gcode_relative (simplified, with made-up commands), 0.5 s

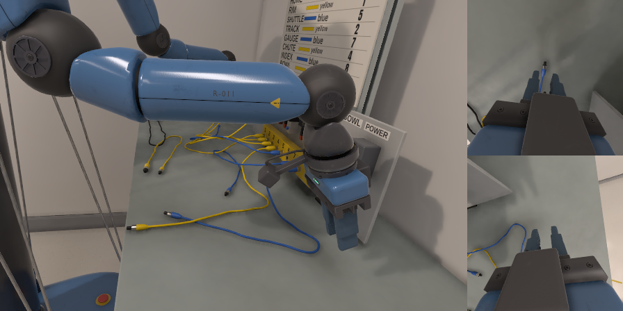R 632 -224 104, 38 6 -92, 16 -99 0, 25. L 424 603 60, 0 17 -98, 100 -3 0, 26. Base. Camera 430 -582 362, 6 92 -38, 99 -1 12

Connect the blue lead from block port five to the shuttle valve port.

T2 G91 G1 X-1.0 Y-0.4 Z-9.1
